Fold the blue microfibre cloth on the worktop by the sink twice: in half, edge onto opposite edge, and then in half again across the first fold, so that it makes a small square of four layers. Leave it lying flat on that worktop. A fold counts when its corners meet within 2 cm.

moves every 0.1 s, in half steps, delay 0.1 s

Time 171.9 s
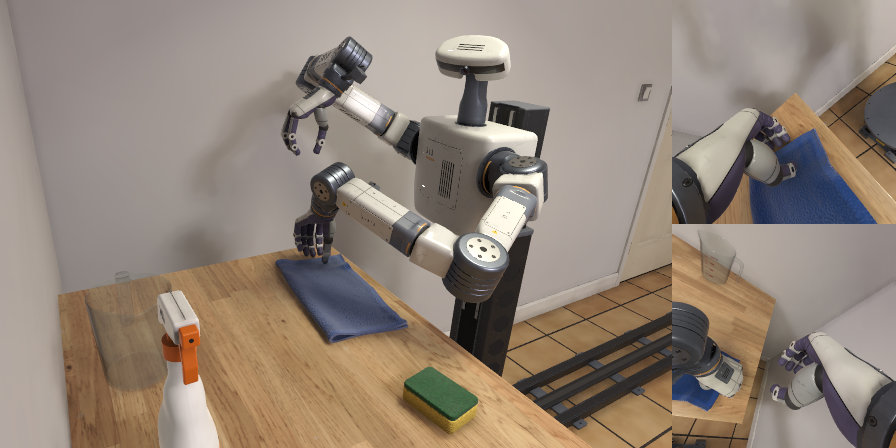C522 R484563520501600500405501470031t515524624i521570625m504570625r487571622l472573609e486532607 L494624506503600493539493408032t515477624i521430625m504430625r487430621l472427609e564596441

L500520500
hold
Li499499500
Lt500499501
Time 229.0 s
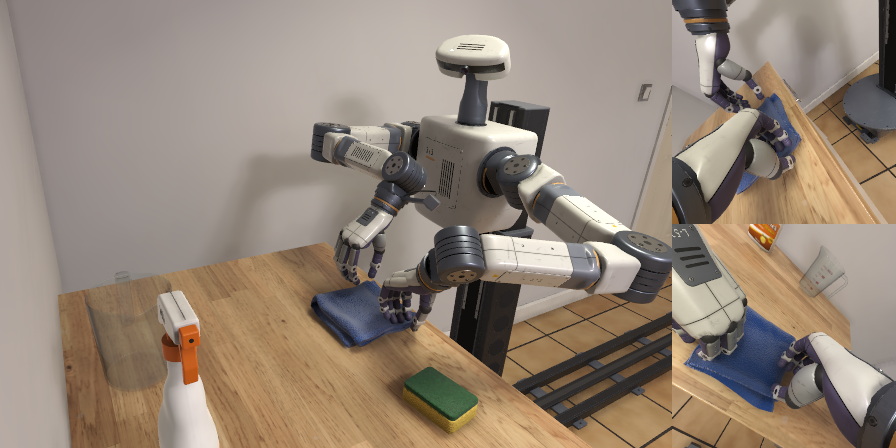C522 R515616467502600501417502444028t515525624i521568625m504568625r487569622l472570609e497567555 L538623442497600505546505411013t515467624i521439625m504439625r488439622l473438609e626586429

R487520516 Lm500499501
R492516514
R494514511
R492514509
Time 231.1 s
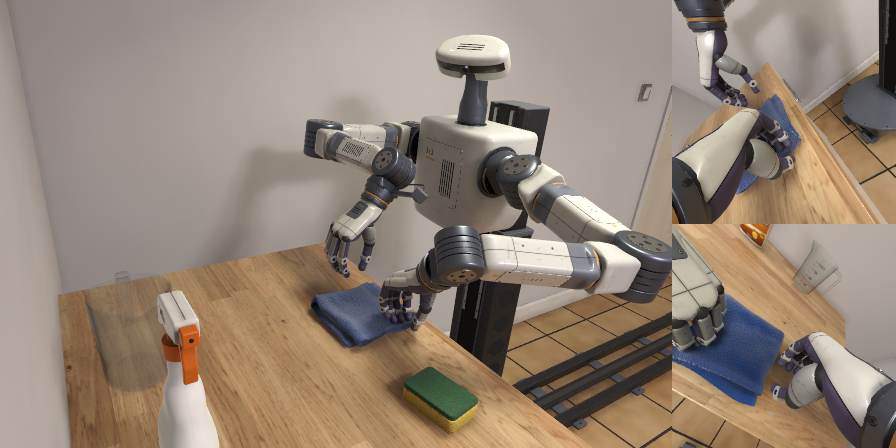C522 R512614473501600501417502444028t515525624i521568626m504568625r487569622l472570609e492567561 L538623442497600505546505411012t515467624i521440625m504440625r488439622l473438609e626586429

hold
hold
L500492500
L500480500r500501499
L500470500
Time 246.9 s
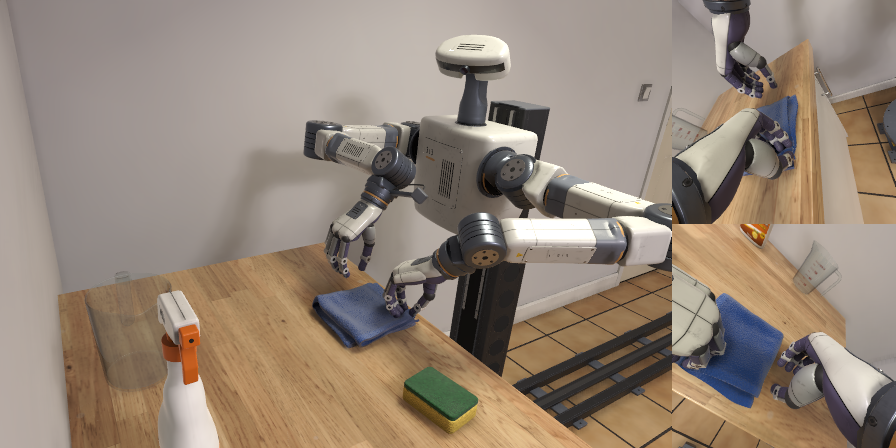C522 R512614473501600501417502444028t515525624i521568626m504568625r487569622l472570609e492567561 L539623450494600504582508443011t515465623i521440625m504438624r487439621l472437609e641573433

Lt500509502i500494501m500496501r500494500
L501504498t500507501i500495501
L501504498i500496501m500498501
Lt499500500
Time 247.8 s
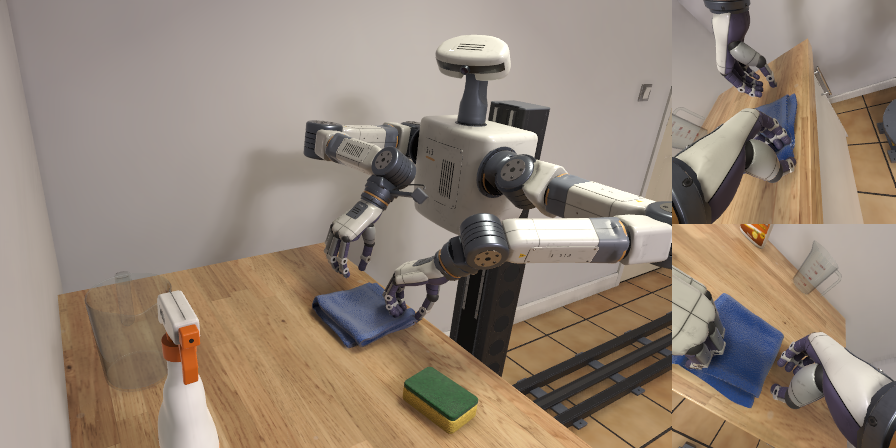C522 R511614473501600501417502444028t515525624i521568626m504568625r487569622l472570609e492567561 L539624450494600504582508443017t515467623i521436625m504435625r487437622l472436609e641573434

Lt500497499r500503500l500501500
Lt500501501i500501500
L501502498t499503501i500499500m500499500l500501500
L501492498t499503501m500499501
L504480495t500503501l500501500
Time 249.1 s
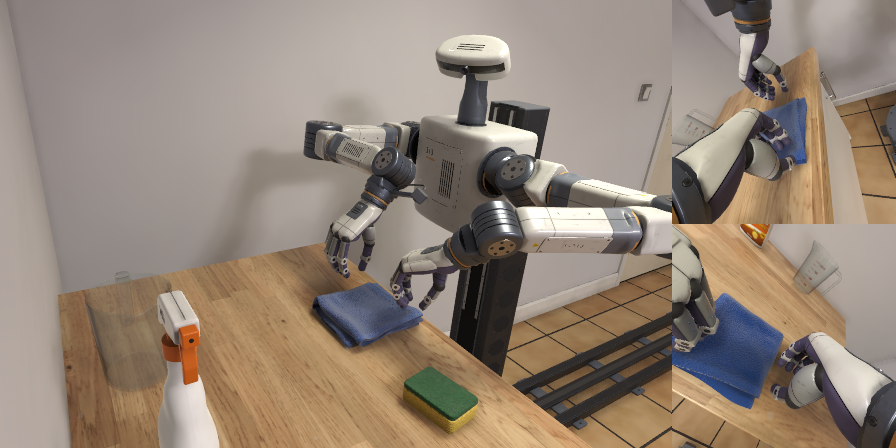C522 R511614473501600501417502444028t515525624i521568626m504568625r487569622l472570609e492567561 L541615446491599506582511443018t515469624i521436625m504436625r487438622l472436609e644570435

hold
L499500494502504501500
L499498492503508503500
L498498483505516507500
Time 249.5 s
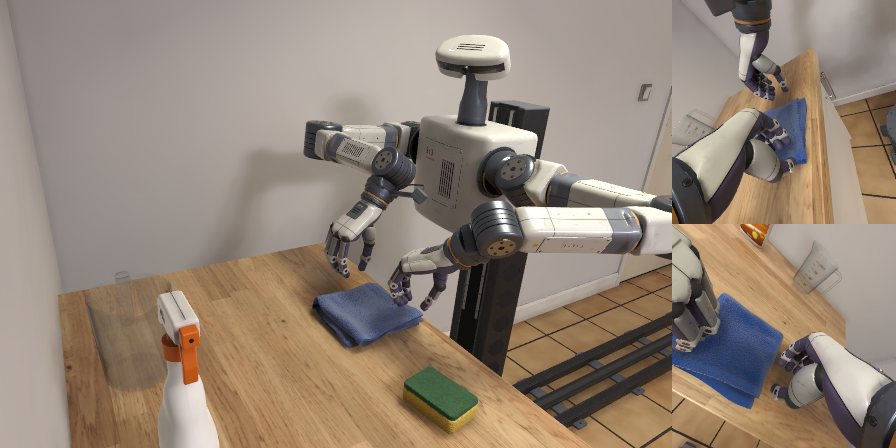C522 R511614473501600501417502444028t515525624i521568626m504568625r487569622l472570609e492567561 L540615445490599507580512441021t515471624i521436625m504435625r487435622l472433609e643570434

L499498476507522508500
L498498468510524510500
L498498465513524513500
L499498463514524514500
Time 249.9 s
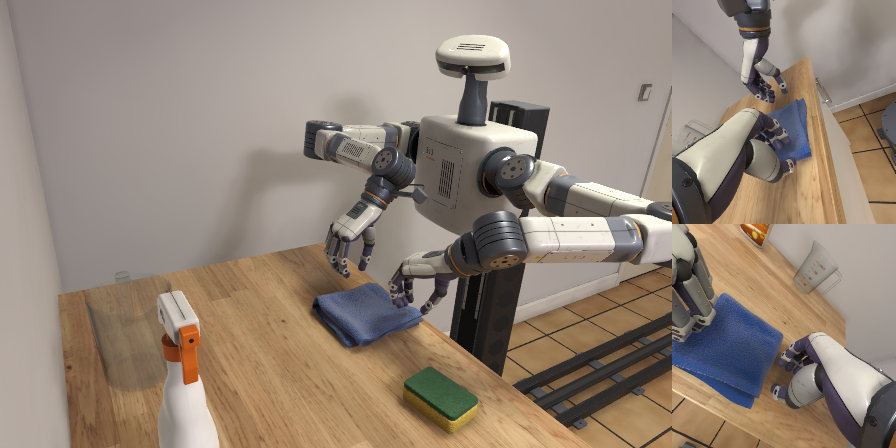C522 R511614473501600501417502444028t515525624i521568626m504568625r487569622l472570609e492567561 L540614441486598513571519432021t515471624i521436625m504435625r487435622l472433609e640574433

L500500462514524514500
L500502459517524514500
L500504459520522513500e463532488
L500506459520518513500e463530491
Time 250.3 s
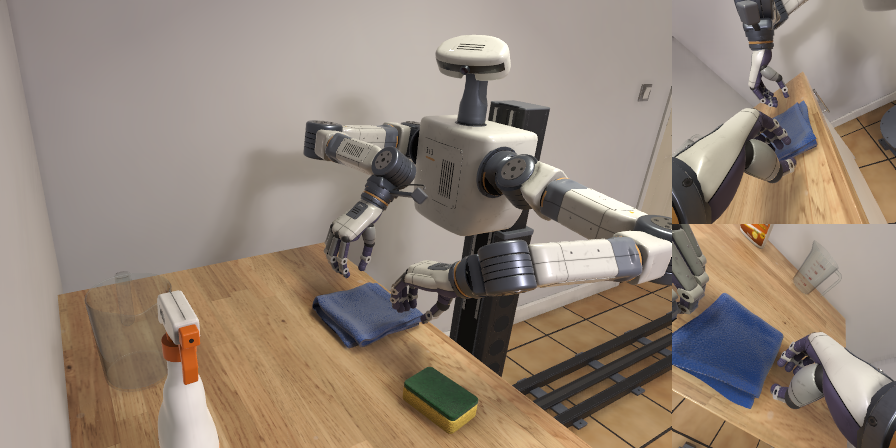C522 R511614473501600501417502444028t515525624i521568626m504568625r487569622l472570609e492567561 L540614433479593529555536424021t515471624i521436625m504435625r487435622l472433609e634581431

L501506460520516513500e461530491
L504508467517514511500e464534494
L503506474514510508500
L501504486
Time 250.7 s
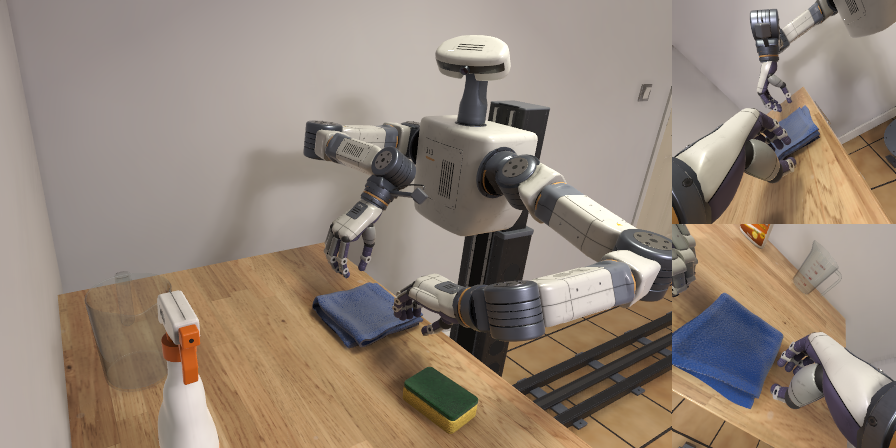C522 R511614473501600501417502444028t515525624i521568626m504568625r487569622l472570609e492567561 L540615427475588541545548424021t515471624i521436625m504435625r487435622l472433609e627587429

L499500494504502501500
hold
hold
hold
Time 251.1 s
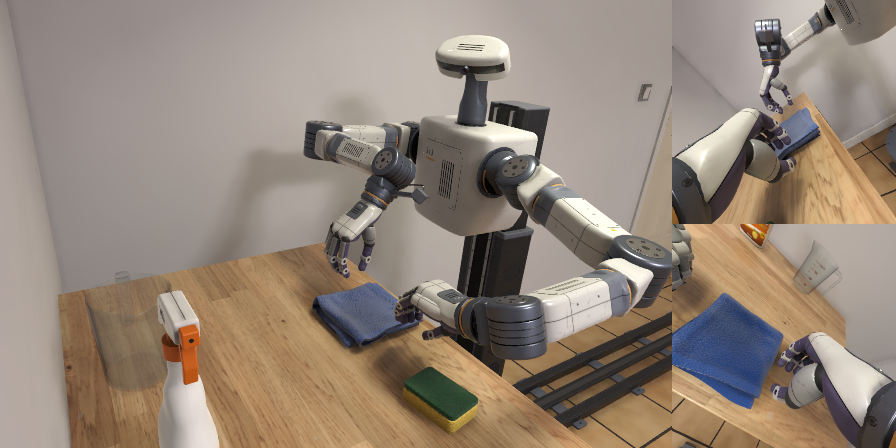C522 R511614473501600501417502444028t515525624i521568626m504568625r487569622l472570609e492567561 L540615426475586544543550425021t515471624i521436625m504435625r487435622l472433609e626588429

hold
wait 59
R512496504496500505500
R524494509491500511500
R537490514487500520500
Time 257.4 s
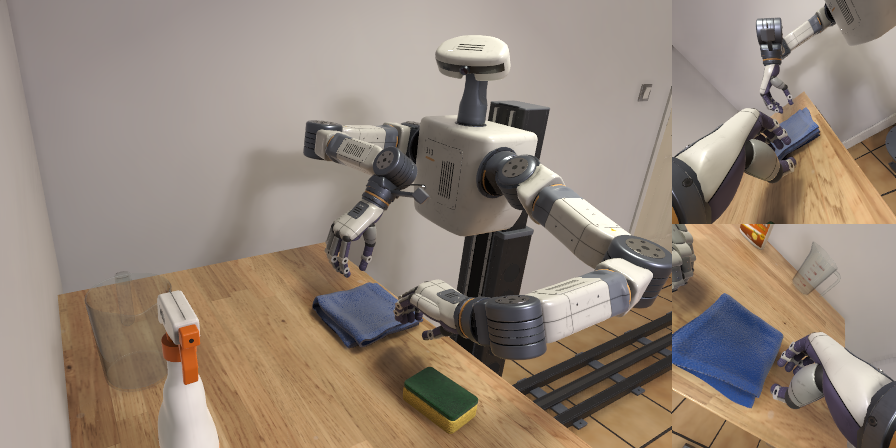C522 R513613474499600499417498444028t515525624i521568626m504568625r487569622l472570609e492566561 L540615426475586544543550425021t515471624i521436625m504435625r487435622l472433609e626588429

R544490515484500526500
R548490513481500531500
R547494512479500532500
R544498509479498532500
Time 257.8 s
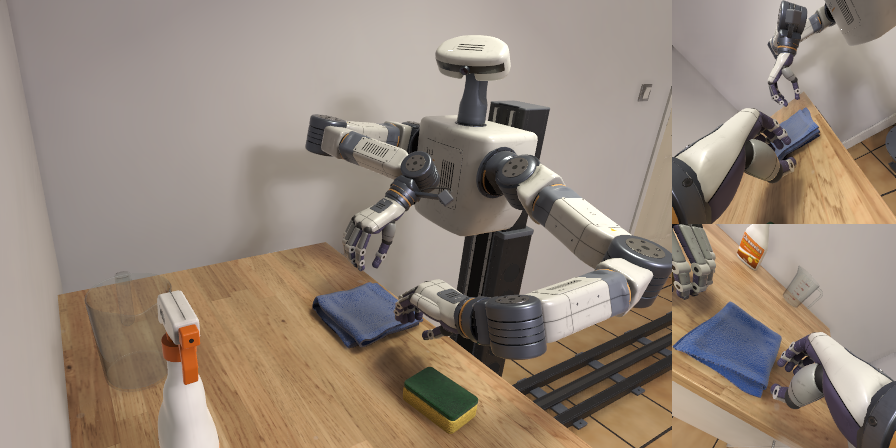C522 R522611476477596484420472446028t515525624i521568626m504568625r487569622l472570609e495562558 L540615426475586544543550425021t515471624i521436625m504435625r487435622l472433609e626588429

R542504508481498531500
R539508506481498531500e525512469
R535510505478498531500e528532466
R530514501479498529500e521544471
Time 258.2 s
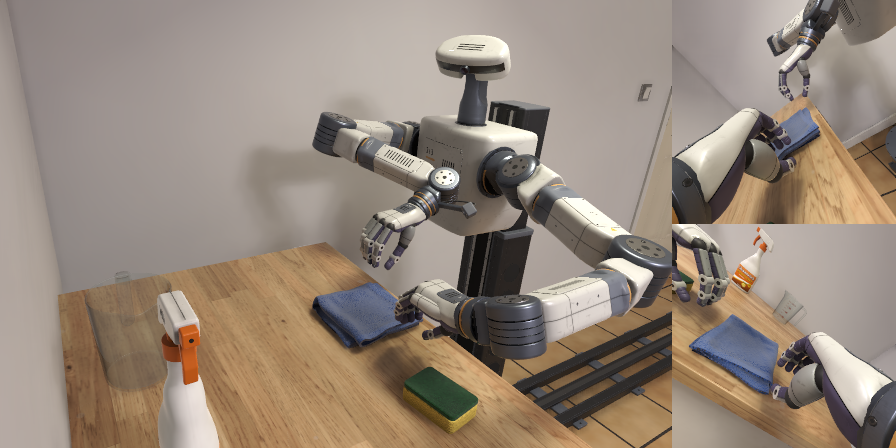C522 R528612477461588472428452450028t515525624i521568626m504568625r487569622l472570609e500563552 L540615426475586544543550425021t515471624i521436625m504435625r487435622l472433609e626587429

R526514500482496526500e520546475
R518512497487496520500e519538479
R512510497490498515500e514524486
Re510514490
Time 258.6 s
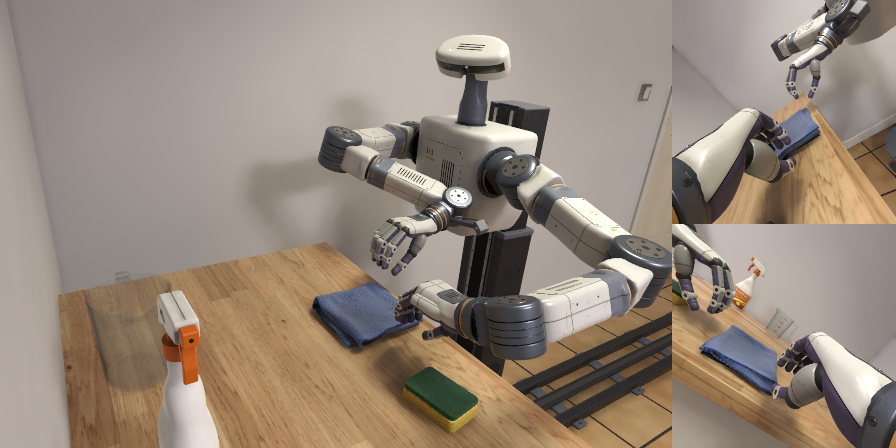C522 R532614476449578463437437454028t515525624i521568626m504568625r487569622l472570609e504570548 L540615426475586544543550425021t515471624i521436625m504435625r487435622l472433609e626588429

hold
hold
L500502500
R500502500
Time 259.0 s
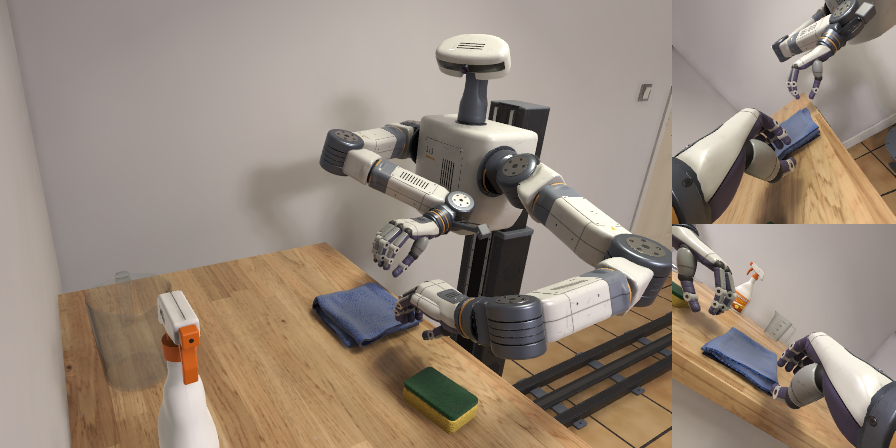C522 R532614476448577462438436455028t515525624i521568626m504568625r487569622l472570609e504571548 L540615426475586544543550425021t515471624i521436625m504435625r487435622l472433609e626587429

hold
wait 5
R501492506501500498500t500499500i500501500m500502501r500502500l500502500e497506503 L508492499497492497500t500502500i500498500m500498500r500498500l500498500
R502484514503502497500t500496500i500504500m500505501r500504500l500504500e491510508 L518482499495486493500t500505500i500495500m500495500r500495500l500495500
R504474524505504494500m500504500l500504500e486502512 L530472501492476491500
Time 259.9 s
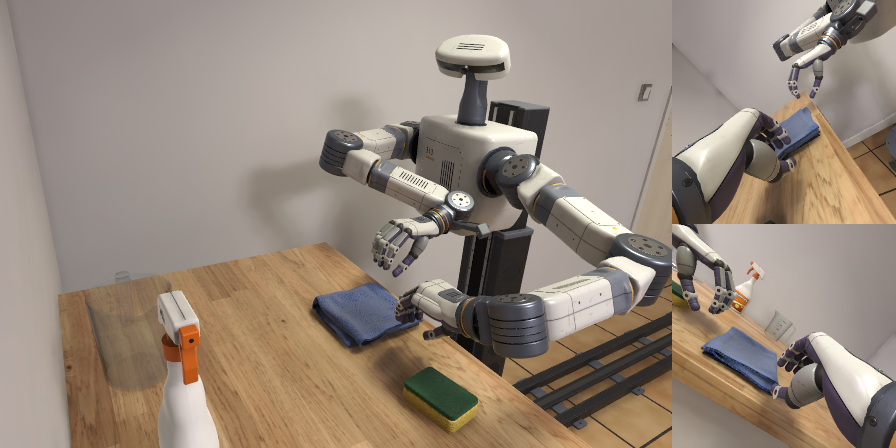C522 R532612478449578463437437454033t515523624i521570626m504571626r487571622l472573609e503572549 L542614426475588540549548427027t515474624i521432625m504432625r487432622l472430609e629586430

R506466528505504491500t500495500i500505500m500505500r500505500l500505500e494476508 L536464503490472490500t500505500i500495500m500495500r500495500l500495500
R508462532506506489500i500504500l500504500e497448507 L542460503489466488500t500505500i500495500m500496500r500495500l500496500
R506462533507506488500t500495500i500505500m500505500r500505500l500505500e500434510 L544460502489466488500t500505500i500495500m500495500r500495500l500495500
R506460533509506489500t500496500i500504500m500504500r500504500l500504500e501434511 L546458501489464488500t500506500i500495500m500495500r500495500l500495500
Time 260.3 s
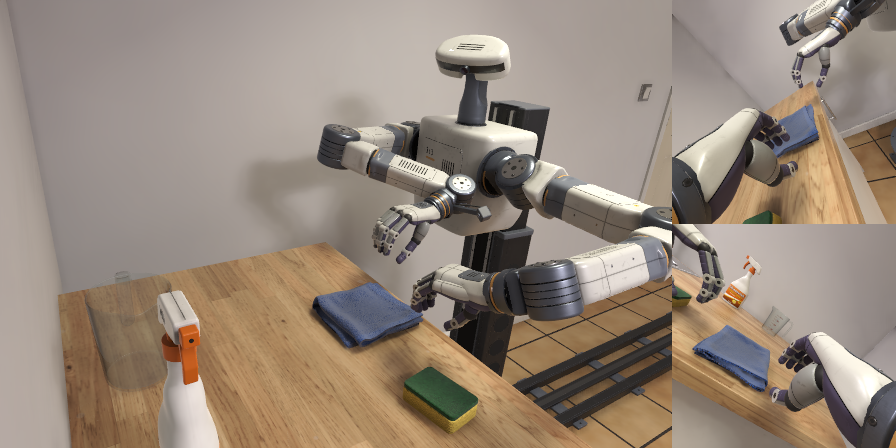C522 R534605484454583469431444454043t515518624i521576626m504576625r487576622l472579609e502564550 L550606426474593528568538437039t515480624i521426625m504426625r487426622l472424609e644570435

R506460533509506489500t500495500i500504500m500504500r500504500l500504500e497438516 L544458502490464487500t500505500i500495500m500495500r500495500l500495500
R506460533507506488500t500496500i500504500m500504500r500504500l500504500e499444517 L543458504490464487500t500506500i500494500m500494500r500494500l500494500
R506460533507506488500t500495500i500505500m500505500r500505500l500504500e498446519 L543458504489464488500t500505500i500495500r500495500e559438555
R505464532509506489500t500496500r500504500l500504500e499448520 L542462503490466490500t500506500i500495500m500495500r500495500l501495500e554462551
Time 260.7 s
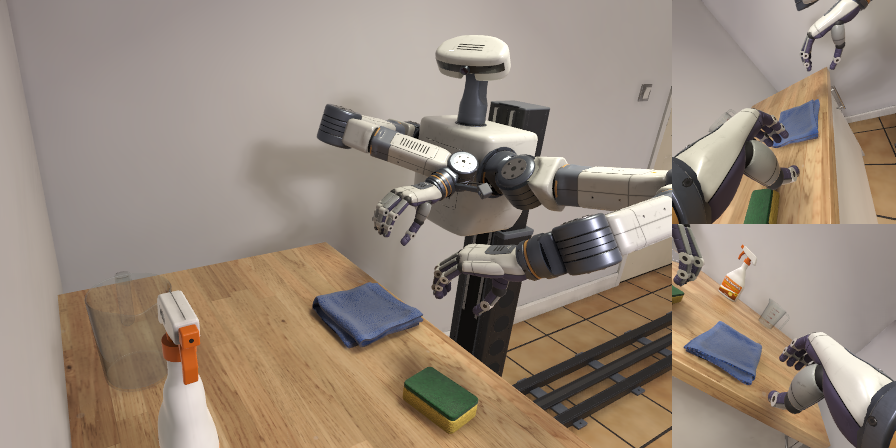C522 R535599490459587474426451454052t515513624i521581626m504581625r487581622l472583609e502553554 L558599426477596517582529451050t515486624i521420625m504420625r487420622l472418609e656555445

R503466528508504491500t500496500i500504500m500504500r500504500l500504500e501448521 L536464500490470490500t500505500i500496500m500496500r500496500l501496500e547476543
R504474521506504492500e503458518 L528474500493478492500i500497500r500497500l500497500e533486532
R502482514e503468512 L518482499495484493500i500498500m500498500r500498500e522490523
R502492507503502497500e502484507 L510492500e513496513
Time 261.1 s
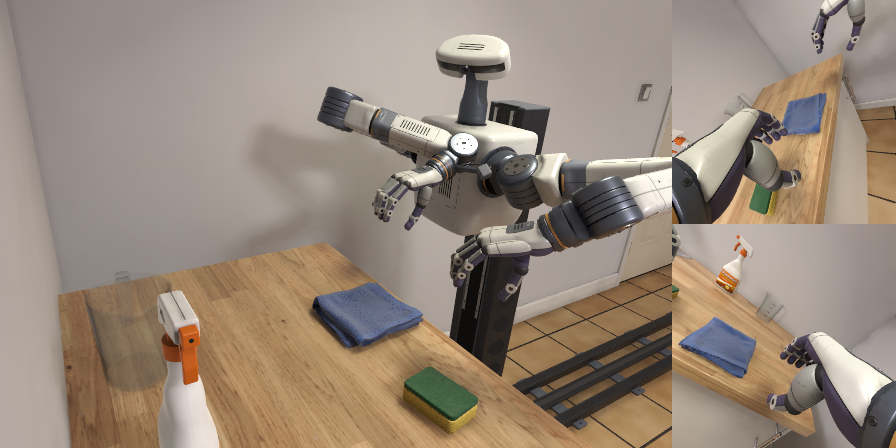C522 R536594495463590478422457454060t514510624i521584626m504584625r487585622l472587609e502545557 L564594426480598508591522464059t515490624i521416625m504416625r487416622l472414609e663551452

L503496500498496499500e503496505
Le502502501
L500500500500500500500
L500500500
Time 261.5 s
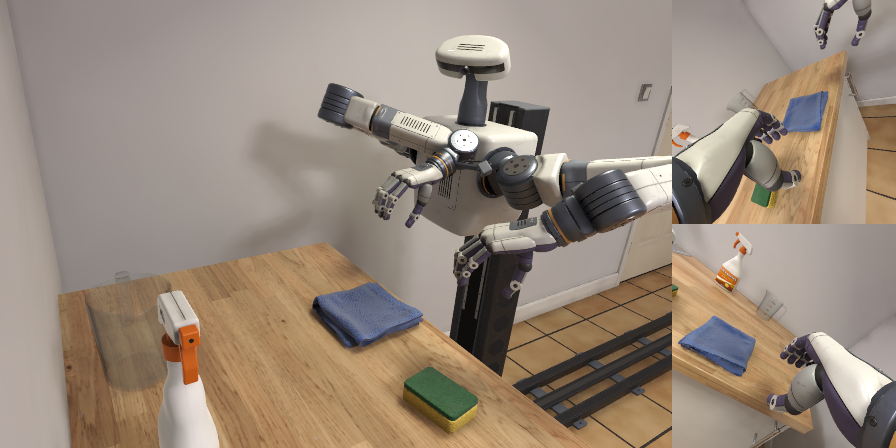C522 R536593495463591479422458455060t514510624i521584626m504584625r487585622l472587609e503544557 L564593426480598507592521466060t515490624i521416625m504416625r487415622l472414609e664551453

hold
hold
hold
hold
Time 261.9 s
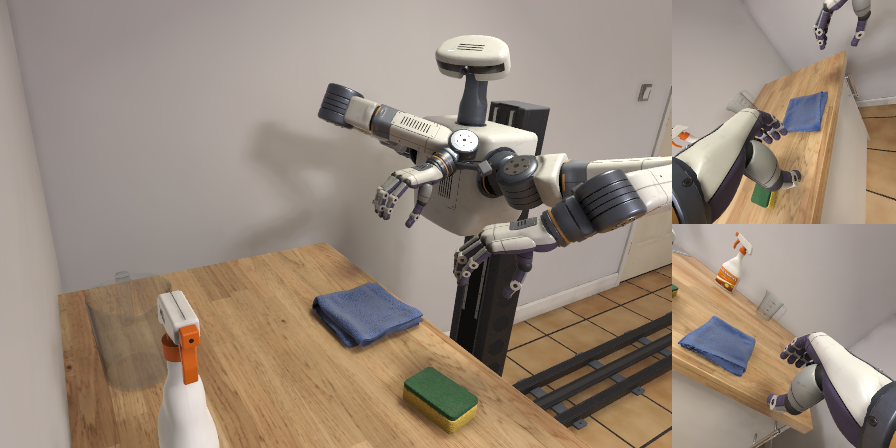C522 R536593495463591479422458455060t514510624i521584626m504584625r487585622l472587609e503544557 L564593426480598507591521465060t515490624i521416625m504416625r487415622l472414609e664552452

hold
hold
hold
hold
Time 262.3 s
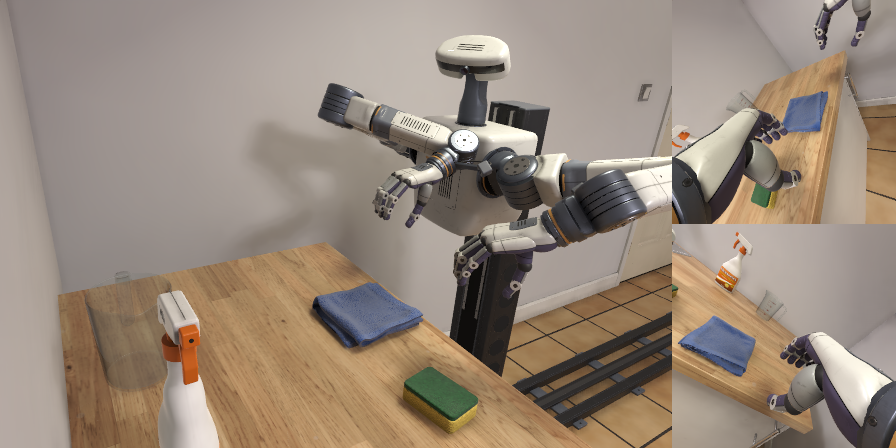C522 R536593495463591479422458455060t514510624i521584626m504584625r487585622l472587609e503544557 L564593426480598507591521465060t515490624i521416625m504416625r487415622l472414609e664552452

done
